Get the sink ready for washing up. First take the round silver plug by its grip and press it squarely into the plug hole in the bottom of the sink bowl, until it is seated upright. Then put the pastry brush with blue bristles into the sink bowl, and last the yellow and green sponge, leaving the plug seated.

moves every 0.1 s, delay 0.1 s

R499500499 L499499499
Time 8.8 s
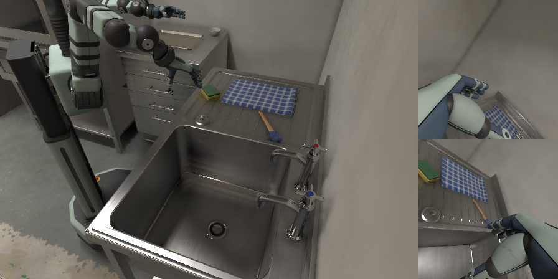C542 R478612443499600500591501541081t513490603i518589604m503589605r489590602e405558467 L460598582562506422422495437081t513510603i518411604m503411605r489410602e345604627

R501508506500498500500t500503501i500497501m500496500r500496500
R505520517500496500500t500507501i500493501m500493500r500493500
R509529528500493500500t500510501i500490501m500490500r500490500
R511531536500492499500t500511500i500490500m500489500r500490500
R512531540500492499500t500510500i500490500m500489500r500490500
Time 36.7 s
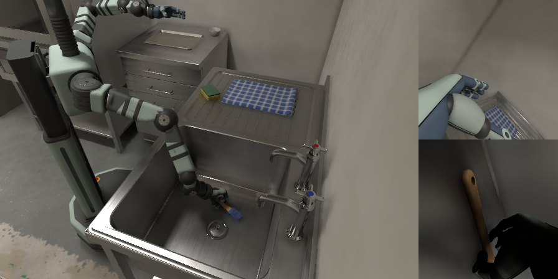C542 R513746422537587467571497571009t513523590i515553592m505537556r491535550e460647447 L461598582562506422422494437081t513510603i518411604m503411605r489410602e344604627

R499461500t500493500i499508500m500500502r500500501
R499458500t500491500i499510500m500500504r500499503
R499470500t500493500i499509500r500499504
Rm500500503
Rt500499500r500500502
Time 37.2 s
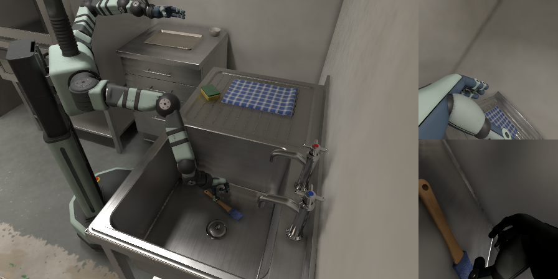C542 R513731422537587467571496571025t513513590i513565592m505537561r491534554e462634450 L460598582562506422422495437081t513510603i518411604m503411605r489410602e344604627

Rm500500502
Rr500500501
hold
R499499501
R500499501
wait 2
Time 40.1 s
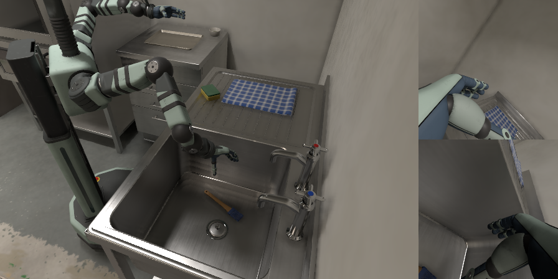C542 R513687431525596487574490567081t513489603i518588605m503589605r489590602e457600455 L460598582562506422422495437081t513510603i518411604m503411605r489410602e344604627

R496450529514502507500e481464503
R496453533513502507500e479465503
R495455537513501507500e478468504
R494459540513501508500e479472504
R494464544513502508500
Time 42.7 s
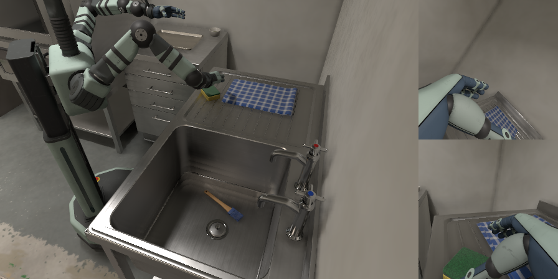C542 R501656530482570570590483541081t513489603i518588605m503589605r489590602e443583480 L460598582562506422422494437081t513510603i518411604m503411605r489410602e344604627

hold
hold
hold
R499515504500499500500
R500530508
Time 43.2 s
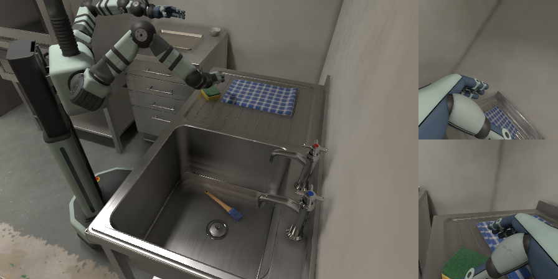C542 R501656529482570570590482541081t513489603i518588605m503589605r489590602e444584480 L460598582562506422422495437081t513510603i518411604m503411605r489410602e344604627

R500536507500499500500
R500532504500499500500
R499526501
R499520499
R499511498
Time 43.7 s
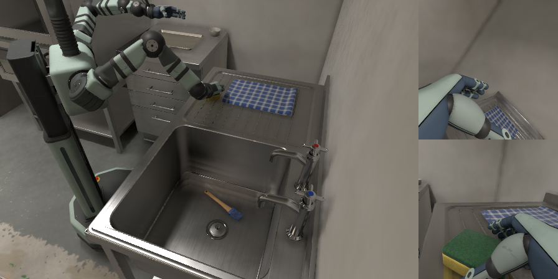C542 R502673532480570569589483543081t513489603i518588605m503589605r489590602e451594481 L461598582562506422422494437081t513510603i518411604m503411605r489410602e344604627

R499504499
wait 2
Rt499503501i500497501m500496500r500495500
Rt499507501i500493500m500493500r500492500
Rt499510501i500490500m500490500r500490500
Rt498511501i500490500m500489500r500490500
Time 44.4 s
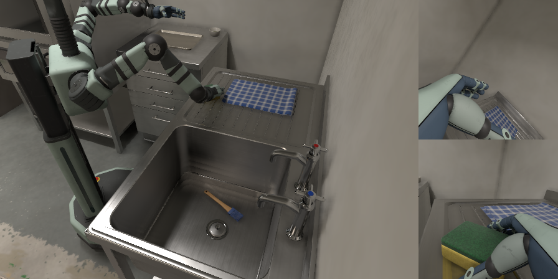C542 R501674532480570569589483543078t515493604i517582606m503584605r489584602e451595481 L460598582562506422422495437081t513510603i518411604m503411605r489410602e344604627

Rt498511500i500491500m500489500r500489500
Rt498511500i500495500m500489500r500493500
Rt498511500i500496500m500495500r500494500
Rt499506500i500495500m500495500r500494500
Rt499505500
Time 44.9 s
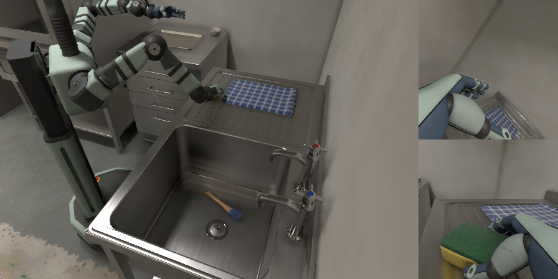C542 R502674532481570569589483543055t513505604i517573605m503572605r490573602e451595481 L460598582562506422422494437081t513510603i518411604m503411605r489410602e344604627

Rt499501500i500495500
Rt500509500r500495500
Rt501527497i500486499m500493499
Rt503543488i500477496m500488497r500495500
Rt504544483i500474493m500484496r499493500
Rt503530488i499479495m500485497r499490500
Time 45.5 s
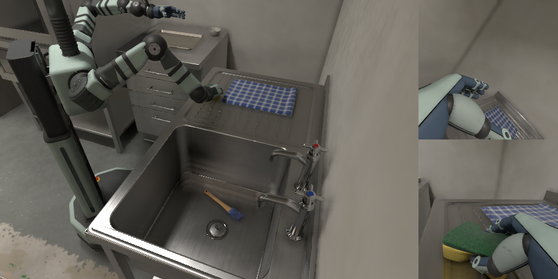C542 R502674532481570569589482542021t514529601i518561604m503563604r490569602e451595481 L460598582562506422422495437081t513510603i518411604m503411605r489410602e344604627

Rt501515495i499485497m500489499r499487500
Rt500506499i500490499m500493500r500488500
R499497499t500501501i501493500m500495500r500488500
R498488498t500501500i501494499
R499476499t500503499i500495499r499492499
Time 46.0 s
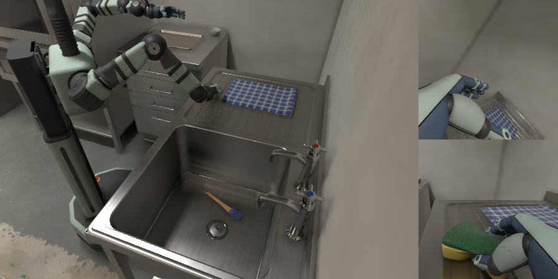C542 R502672532481570569589483543026t513520604i518560606m503558605r490557603e450594481 L461598582562506422422494437081t513510603i518411604m503411605r489410602e344604627

R499467499t499504499i500496499e487481501
R499471499m500497500e489485502
R498484499t500506500
Ri500496500
Rt500507500m500498499
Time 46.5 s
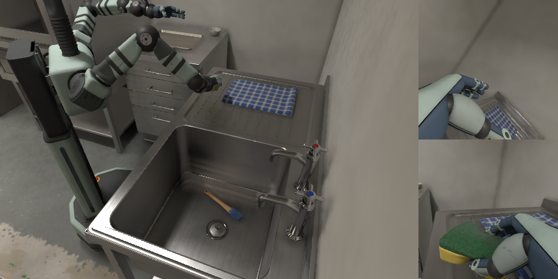C542 R501662532480570569589483543033t513513605i518561606m503558606r489555603e446587481 L460598582562506422422495437081t513510603i518411604m503411605r489410602e344604627

Rt500508499i500496500
hold
Ri500496499
R499494491t500508499
R499484476
R498479461500503500500
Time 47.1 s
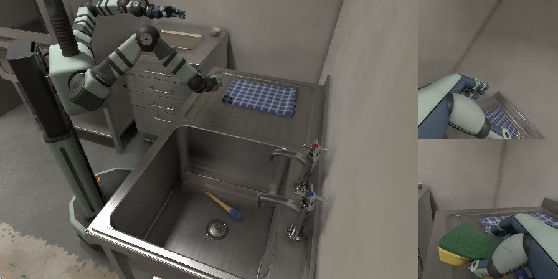C542 R501661530481570569589483542035t513512605i518561606m503559606r489555603e445585479 L460598582562506422422494437081t513510603i518411604m503411605r489410602e344604627

R497482450499509501500
R496487446499514502500
R496491444499517502500
R496493443498518501500e487485484
R496495443498517501500e489488486
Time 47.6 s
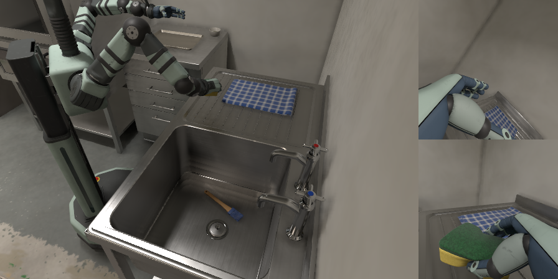C542 R500653504494570571596485523035t513512605i518561606m503558606r489555603e438575468 L460598582562506422422495437081t513510603i518411604m503411605r489410602e344604627

R495497444498517502500
R496499444498517502500
R496500444498517502500
R496501443498517502500
R496502444499517502500
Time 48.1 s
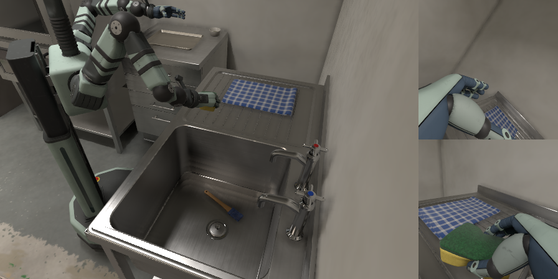C542 R499652475513573567599488493035t513512605i518561606m503558606r489555603e433570459 L460598582562506422422495438081t513510603i518411604m503411605r489410602e344604627

R496504444498518501500
R496505444498518501500e500501487
R496506445498517502500
R496508446498517502500
R497509445498518502500
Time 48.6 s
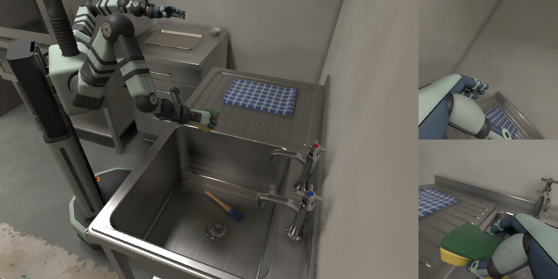C542 R498655446531576558592491463035t513512605i518561606m503559606r489555603e432571451 L460598582562506422422495437081t513510603i518411604m503411605r489410602e345604627

R497510446498518501500
R496512446498517501500
R496514447498517502500
R497516448498517502500
R497518448498518502500
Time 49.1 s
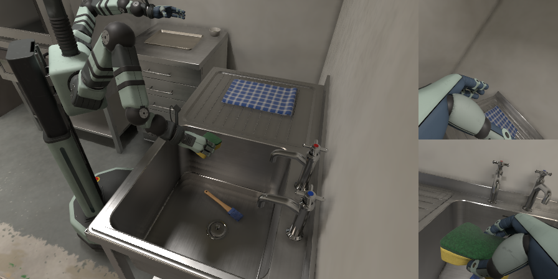C542 R497662417544579543577492437035t513512605i518561606m503559606r489555603e435575443 L460598582562506422422495437081t513510603i518411604m503411605r489410602e345604627

R496520449498518501500e514517489
R497521450498518501500
R497524452498517501500
R497527454498518501500
R497530455498518502500
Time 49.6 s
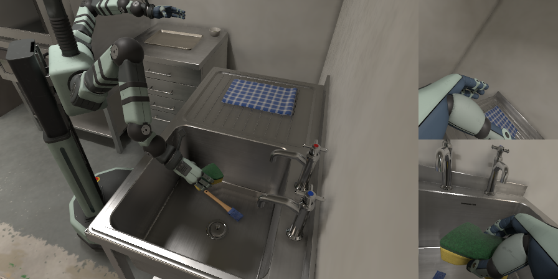C542 R496673391553581525554491416035t513512605i518561606m503559606r489555603e442585435 L461598582562506422422494437081t513510603i518411604m503411605r489410602e345604627

R498532457498518502500
R498536460498518502500
R498540463498518501500
R498542467498517501500
R498546472498517501500
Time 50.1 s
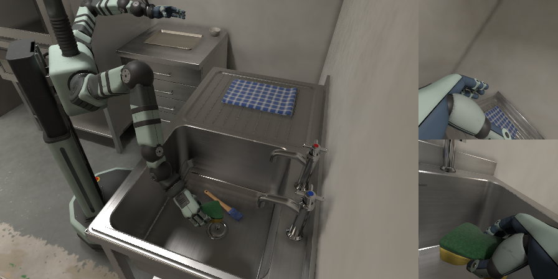C542 R495692369555583506525489404035t513512605i518561606m503559606r489555603e448601426 L461598582562506422422494437081t513510603i518411604m503411605r489410602e345604627

R499549477498515502500
R499551482499511501500
R499553486
R499552491e499551488
R499551495e499553495 Le501500500
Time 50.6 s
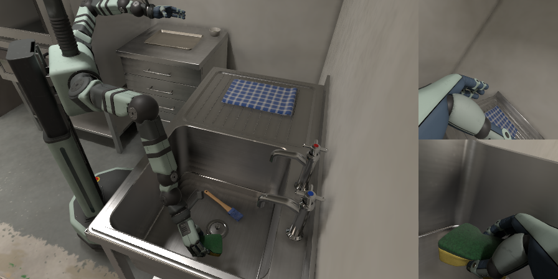C542 R495719358554584494507488401035t513512605i518561606m503559606r489555603e449625417 L461598582562506422422494437081t513510603i518411604m503411605r489410602e345604627

R499546499
R498539500
R498531501
R498524501
R499516501
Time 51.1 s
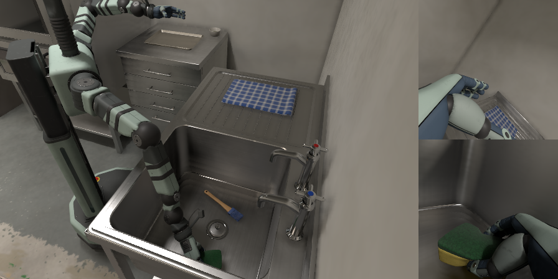C542 R495740357554584494507488401035t513512605i518561606m503559606r489555603e447646418 L461598582562506422422494437081t513510603i518411604m503411605r489410602e345604627

R499507501
hold
hold
hold
Rt500506500i500499500m501500500r501500500
R499500501500500500500t500496501i500509501m500511501r500510502
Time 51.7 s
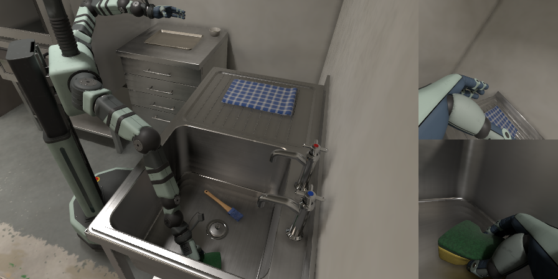C542 R495743357554584494507488401038t513511605i518563606m503560606r489556603e447648418 L460598582562506422422495437081t513510603i518411604m503411605r489410602e345604627

Rt500486500i500518500m500520500r499521501
Rt500484499i500519499m500520499r500524499
Rt500487498i500516498m500519498r501522497
Rt500493499i500508499m500509499
Rt500498500i500502500r500505499
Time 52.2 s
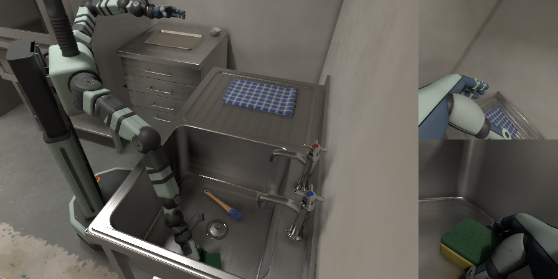C542 R495743357554584494507488401081t513493604i518587605m503586605r490586602e447649418 L461598582562506422422494437081t513510603i518411604m503411605r489410602e345604627

R499498500
Rm500499500
R499498500t500501500i500499500
Rr500499500
R499497500
R500496500
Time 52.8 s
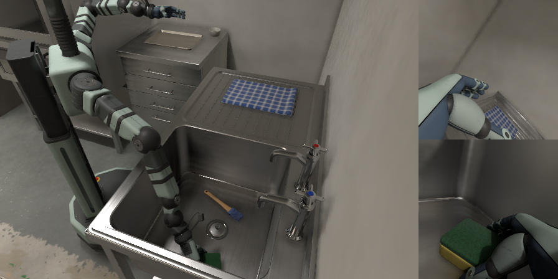C542 R495743357554584494507488401079t513494604i518585605m503585605r489586602e447648418 L461598582562506422422495437081t513510603i518411604m503411605r489410602e345604627

R499495501
R499489501
R499479500
R500466500e505465498
R500454500e506455499
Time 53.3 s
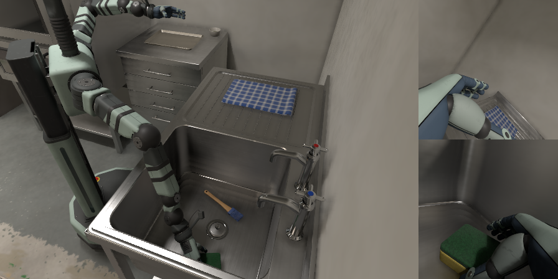C542 R495735357554584494507488401079t513494604i518585605m503585605r489586602e448639417 L461598582562506422422495437081t513510603i518411604m503411605r489410602e345604627

R500445499e503448502 Le501500500
R499443498
R501442498500501499500
R502442497499502498500
R502441497499504495500
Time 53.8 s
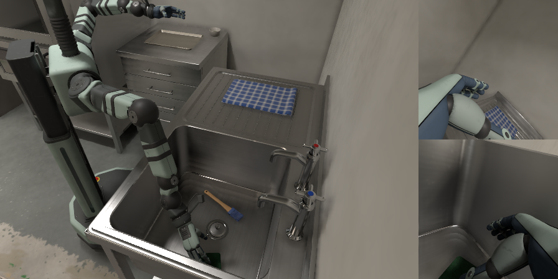C542 R496709356554584493507488401079t513494604i518585605m503585605r489586602e448613420 L461598582562506422422495437081t513510603i518411604m503411605r489410602e345604627

R501443497499508491500
R501444497499510488500
R502443497499511487500
R502444497499510487500
R502445498499510487500e494473519
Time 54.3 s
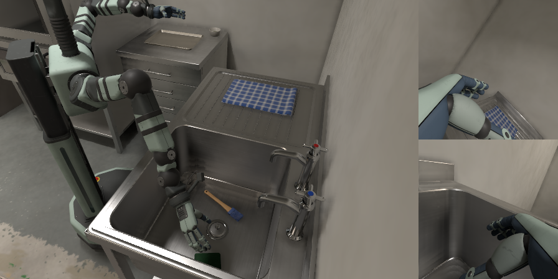C542 R498680354566573483489486402079t513494604i518585605m503585605r489586602e443594426 L461598582562506422422495437081t513510603i518411604m503411605r489410602e345604627

R502447498498510488500e496477521
R502454499498509490500e495481516
R500469499499506493500e494487509
R499485499500503496500
hold
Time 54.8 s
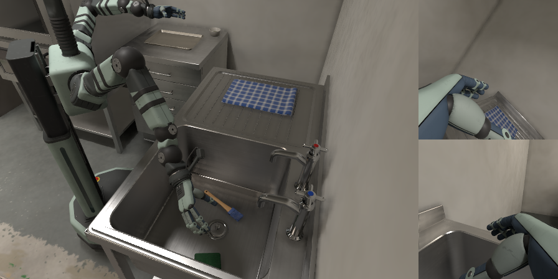C542 R499657353575560471473487405079t513494604i518585605m503585605r489586602e441585432 L461598582562506422422494437081t513510603i518411604m503411605r489410602e345604627

hold
hold
hold
hold
R498499502
hold
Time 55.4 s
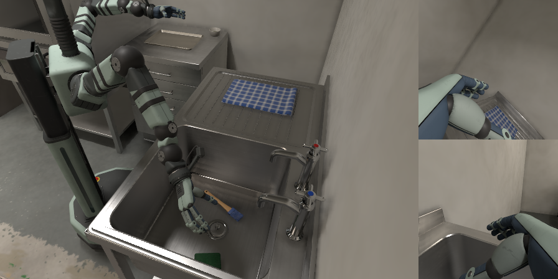C542 R499657353575560471473488405079t513494604i518585605m503585605r489586602e441585432 L461598582562506422422495437081t513510603i518411604m503411605r489410602e345604627

hold
hold
hold
hold
hold
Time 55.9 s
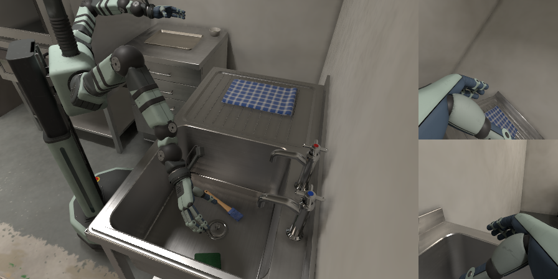C542 R499657353575560471473488405079t513494604i518585605m503585605r489586602e441585432 L461598582562506422422495437081t513510603i518411604m503411605r489410602e345604627

hold
hold
hold
hold
hold
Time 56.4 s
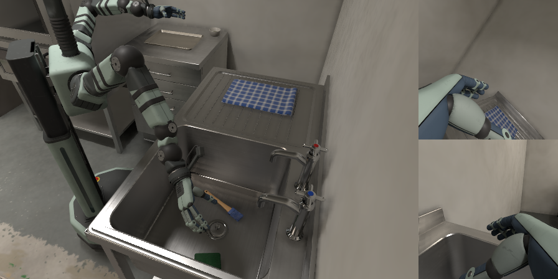C542 R499657353575560471473488405079t513494604i518585605m503585605r489586602e441585432 L461598582562506422422495437081t513510603i518411604m503411605r489410602e345604627

done
